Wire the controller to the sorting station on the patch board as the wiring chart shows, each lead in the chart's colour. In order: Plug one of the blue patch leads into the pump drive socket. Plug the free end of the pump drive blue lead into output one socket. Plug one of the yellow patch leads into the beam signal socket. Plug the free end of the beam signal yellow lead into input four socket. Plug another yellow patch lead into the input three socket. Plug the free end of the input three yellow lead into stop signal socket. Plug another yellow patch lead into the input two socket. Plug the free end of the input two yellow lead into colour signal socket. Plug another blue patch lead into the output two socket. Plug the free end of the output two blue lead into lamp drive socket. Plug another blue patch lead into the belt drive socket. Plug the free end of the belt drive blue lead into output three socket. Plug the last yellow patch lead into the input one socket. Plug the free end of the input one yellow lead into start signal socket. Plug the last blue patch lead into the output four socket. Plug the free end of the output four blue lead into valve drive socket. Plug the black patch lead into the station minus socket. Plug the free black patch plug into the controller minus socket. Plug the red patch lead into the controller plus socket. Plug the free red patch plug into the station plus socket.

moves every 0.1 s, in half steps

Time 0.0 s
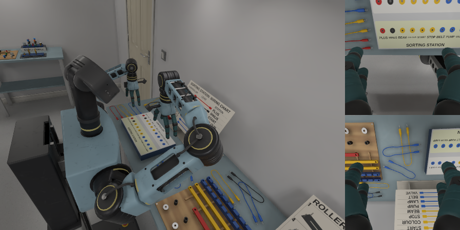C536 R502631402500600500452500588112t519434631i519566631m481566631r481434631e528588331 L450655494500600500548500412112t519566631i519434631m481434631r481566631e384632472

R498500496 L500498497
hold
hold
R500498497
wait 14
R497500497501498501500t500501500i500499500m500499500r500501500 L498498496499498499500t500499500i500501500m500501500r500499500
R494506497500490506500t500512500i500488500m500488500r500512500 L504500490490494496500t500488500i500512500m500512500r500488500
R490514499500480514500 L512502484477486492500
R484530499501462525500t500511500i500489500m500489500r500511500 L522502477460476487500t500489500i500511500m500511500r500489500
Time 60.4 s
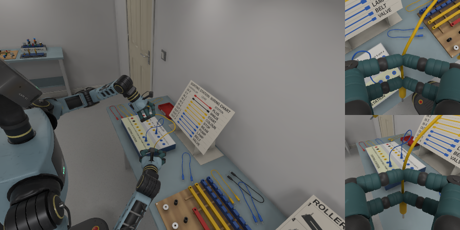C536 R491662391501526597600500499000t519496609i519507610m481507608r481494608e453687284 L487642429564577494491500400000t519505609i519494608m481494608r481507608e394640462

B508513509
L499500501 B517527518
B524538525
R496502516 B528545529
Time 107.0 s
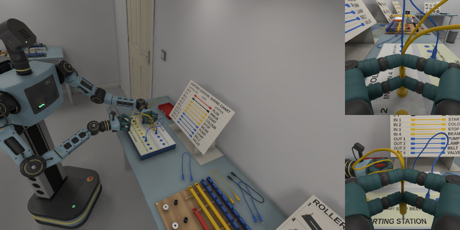C536 R453675463586507550550500413000t519496610i519506610m481506608r481494608e358681377 L483694488550507413413500450000t519504609i519494609m481493609r481507608e380676531

hold
Li500519481m500518482r500482482
Lt500492491i500514486m500513487r500487487
Lt500502497i500502496m500502496r500498496
Lt500509500i500493500m500493500r500507500
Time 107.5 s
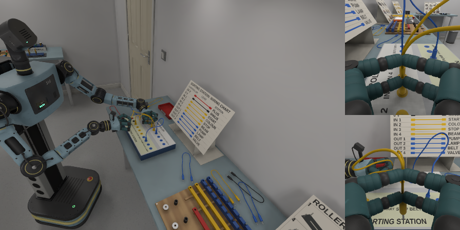C536 R453675463586507550550500413000t519496610i519506610m481506608r481494608e358681377 L483694488550507413413500450000t519506608i519494608m481493608r481507609e380676532

Lt500510501i500490501m500491501r500508501
L497500500500500500500m500491502r500509502
Li500495501m500495501r500504501
Lt500501500m500499500
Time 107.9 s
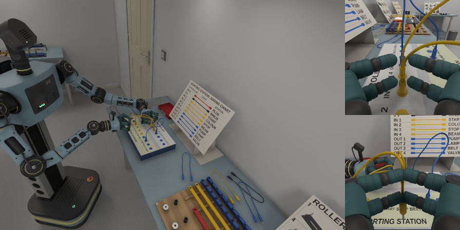C536 R453675463586507550550500413000t519496610i519506610m481506608r481494608e358681377 L483694488550507413413500450013t519515609i519486609m481486609r481514609e380676532

L497498500t500506500i500494500m500494500r500506500
L493496504t500514504i500486504m500486504r500514504
L490496510t500524515i500473519m500473519r500527519
L486494517t500528521i500474521m500474521r500526521
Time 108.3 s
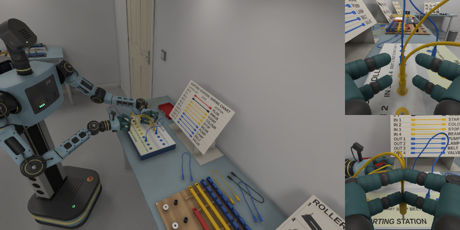C536 R453675463586507550550500413000t519496610i519506610m481506608r481494608e358681377 L482694489550507413413500450038t519528615i519474615m481474615r481526615e379676532

R494496497 L484494523
R486488489 L482490527i500486507m500486507r500514507
R471478478 L480488530t500504502
R451460462e484488447 L477484533
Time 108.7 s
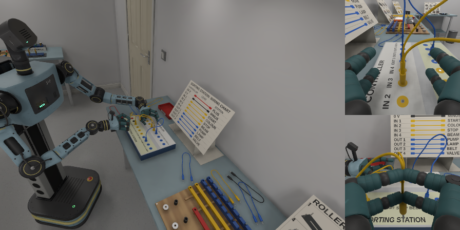C536 R451673462586507550550500413000t519496610i519506610m481506608r481494608e357680374 L479693494550507414413500450081t519549631i519452631m481452631r481548631e376677536

R433446445e475482427 L474482536
R416434432e466474413 L472478542t500501500
R417436433e461472419 L469476548
R467480471e482490469 L466468556
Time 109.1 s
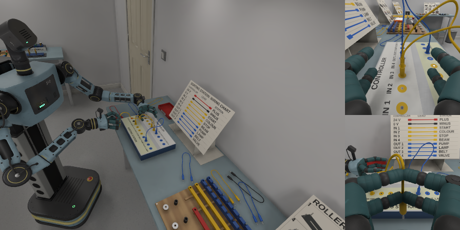C536 R438663451586507550550500413000t519496610i519506610m481506608r481494608e352676360 L475690501550507414413500450084t519550631i519450631m481450631r481550631e371678541

R529532519e509514531 L462462563
R574574556e529530577 L457454575
R590584568e534530595 L456446579
R591582570e530530608 L464452559
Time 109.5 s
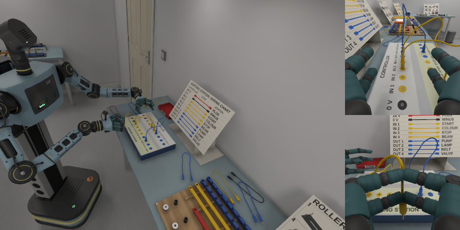C536 R445670456586507550550500413000t519496610i519506610m481506608r481494608e355680369 L469683512550508414414500450084t519550631i519450631m481450631r481550631e364677549

R587574565e526524615 L474462533
R579560556e527512605 L486468517
R569544546e528498590 L489464517
R559528539e532490574 L488462519
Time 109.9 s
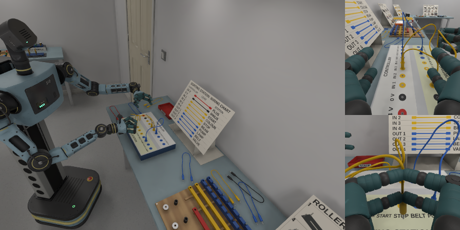C536 R463683468586507550550500413000t519496610i519506610m481506608r481494608e359683388 L465676519550507414413500450084t519550631i519450631m481450631r481550631e362675553

R552516532e530484564 L486464517
R542510526e527482553 L489470514
R533504520e522482543 L492476509
R519502512e516488526
